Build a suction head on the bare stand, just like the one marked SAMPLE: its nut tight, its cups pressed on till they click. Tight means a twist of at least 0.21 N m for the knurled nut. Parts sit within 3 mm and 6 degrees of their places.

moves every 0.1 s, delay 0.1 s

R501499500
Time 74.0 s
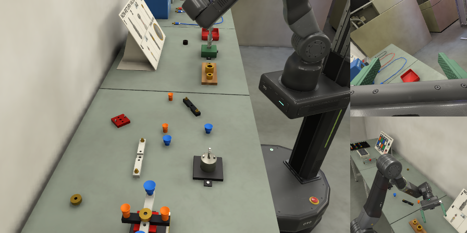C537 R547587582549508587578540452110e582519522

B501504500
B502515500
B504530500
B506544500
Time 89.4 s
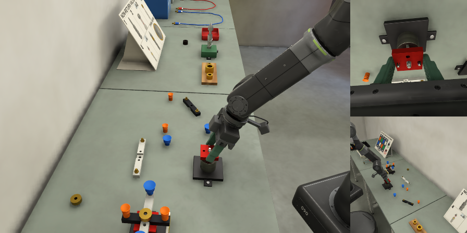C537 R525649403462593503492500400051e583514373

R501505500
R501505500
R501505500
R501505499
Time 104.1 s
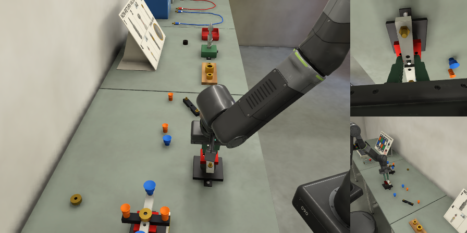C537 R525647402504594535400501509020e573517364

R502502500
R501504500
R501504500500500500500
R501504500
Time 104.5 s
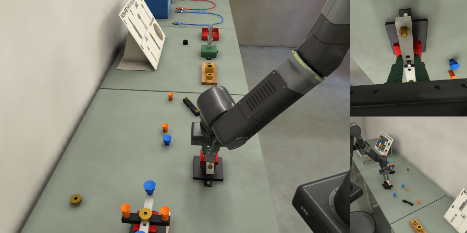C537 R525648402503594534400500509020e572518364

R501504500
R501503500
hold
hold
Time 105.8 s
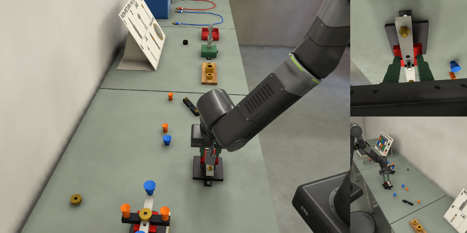C537 R525650402503594534400500508039e571519365

hold
R501497499
R501488500
R500479505500499500500
R500472517500496500500
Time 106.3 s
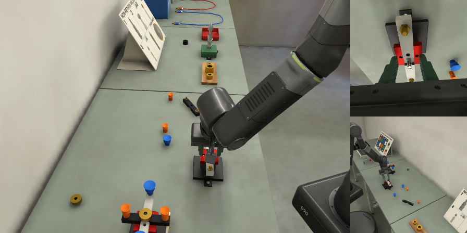C537 R525648402503594534400500508040e573518364

R499474530500494500500
R497488541501492500500
R496501547501491500500
R495506549500490500500
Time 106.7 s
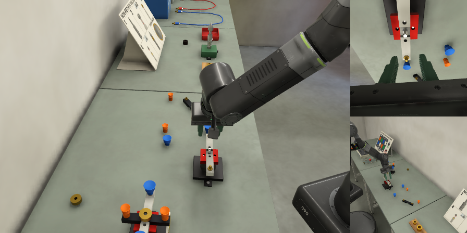C537 R525638415500594534400500500040e579515369

R495507550501490500500
R496508550501490500500
R496507549501490501500
R496507549501490501500
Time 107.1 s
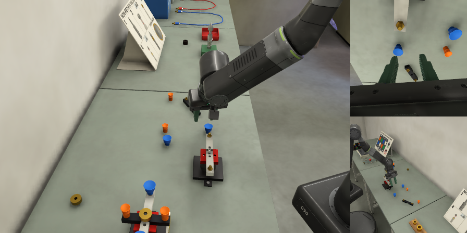C537 R522642437495594534401501485040e575519380

R496507549501490500500
R495507549501490500500
R496508548501490500500
R497510546501490501500
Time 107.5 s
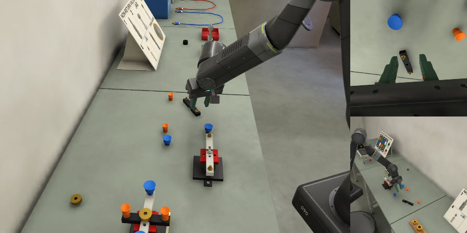C537 R520645458490594533405500470040e571524393

R497513540501492501500
R498518527501494500500
R499520515
R500519507500499500500
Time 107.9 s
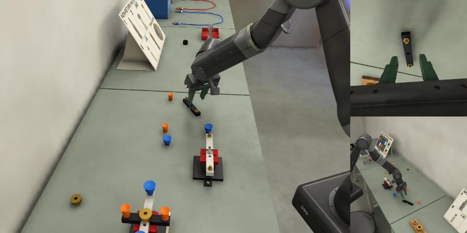C537 R519651476485594532409500458040e567531404

R500515502
hold
R501501498
hold
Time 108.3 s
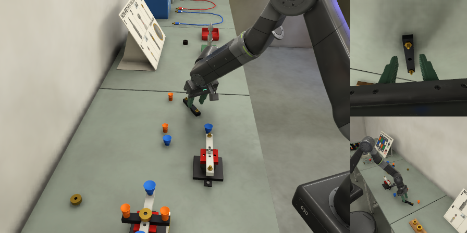C537 R519658478485594532409500458040e564535408

hold
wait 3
R500500499
hold
hold
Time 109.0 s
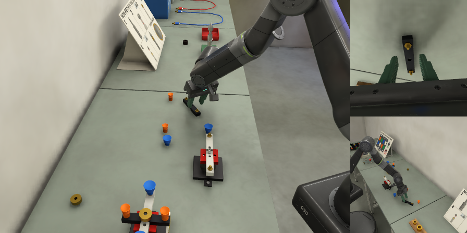C537 R519658477485594532409500458040e564535408

hold
R501506499
R501514499
R500516499
R500514499
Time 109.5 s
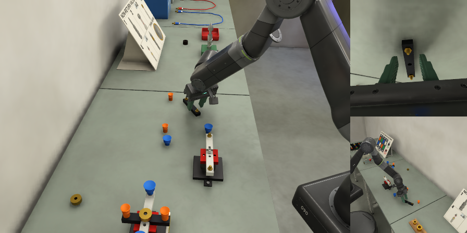C537 R519662477485594532409500458040e563537409

R501508499
hold
R501500499
hold
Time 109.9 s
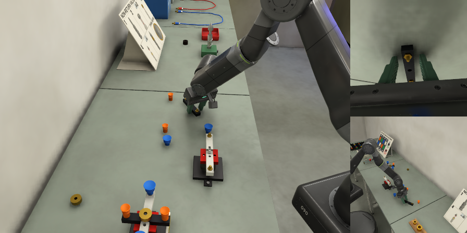C537 R519665477485594532409500458040e561539411

R500499499500500500460
hold
hold
hold
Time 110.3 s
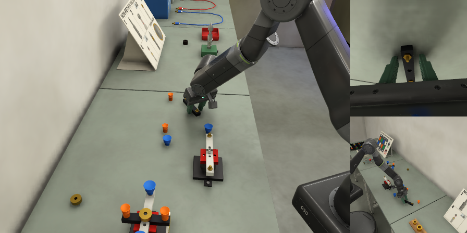C537 R519665477485594532409500458027e561539410

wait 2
R501498499
R501489499500499500500
R502477495500498500500
R504467483500493501500
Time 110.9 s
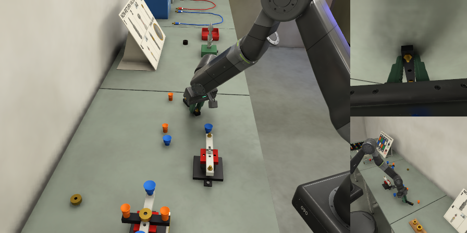C537 R519664477485594532410500457019e562538410

R506463469500488500500
R507468459501484500500
R508477454500482500500
R509483453500481500500
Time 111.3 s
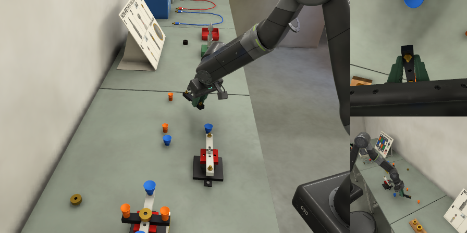C537 R521650465480593530418500443019e571527399

R509486452500481500500
R509488452499481500500
R509488452499481500500
R509488452500481500500
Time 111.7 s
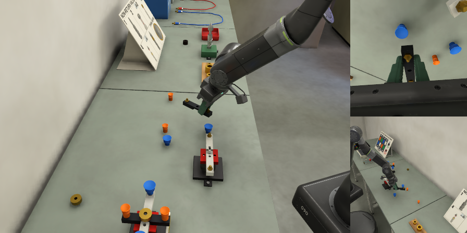C537 R524643445472593523438500422019e580518387

R509488451500481500500
R509488451499481500500
R509489452499481500500
R509492454500482500500
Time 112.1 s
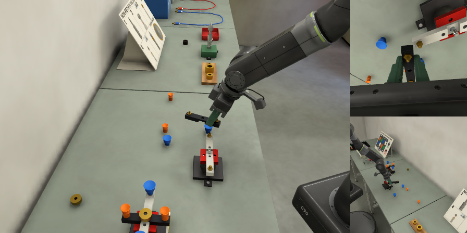C537 R528638424467593514462500407019e590512376

R508497458500484500500
R506503466499487500500
R505509475499490500500
R503514485499494500500
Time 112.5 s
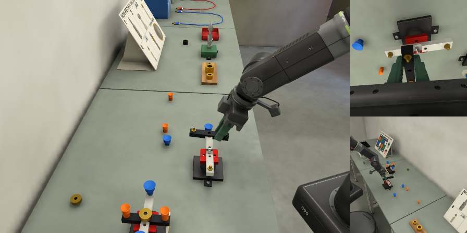C537 R531637406464593506486500401019e598509369

R501515493500497500500
R500510498
R501503499
hold
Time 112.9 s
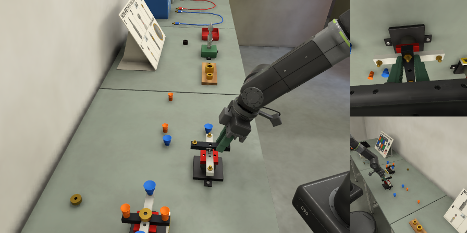C537 R531643402464593503492500400019e593510370

hold
hold
R501501500
R501502500
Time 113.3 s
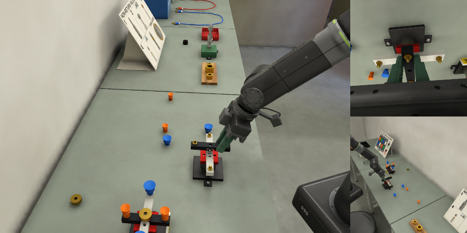C537 R531643402464593503492500400019e593510370

R501503500
R501504500
R501504499
R500504499
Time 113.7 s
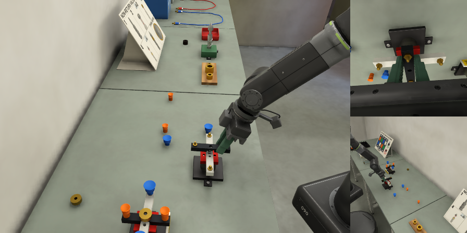C537 R532645402464593503492500400019e592511370

R500504499
R500506500
R501506500
R501505499
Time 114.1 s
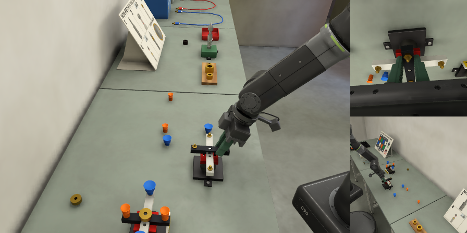C537 R531647402464593503491500400019e590511371

R501503499
R501502499
R502501500
hold
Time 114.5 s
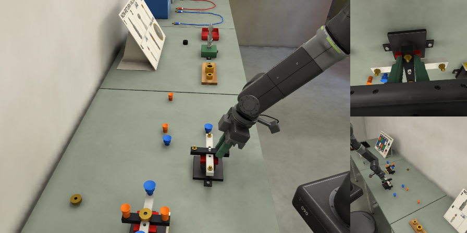C537 R531648402464593503492500400019e588512372

hold
R501500500
hold
R501501499
